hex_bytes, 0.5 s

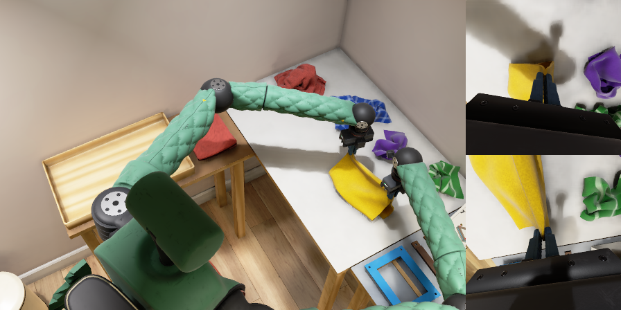R 503 1509 877, 0 100 0, 89 0 46, 8. L 393 1522 1075, 0 100 0, 97 0 24, 4. Base. Camera 1620, -3 82 57, 100 4 0

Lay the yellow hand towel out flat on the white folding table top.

803820810800800800ED780D81E819800800800FFF800800800
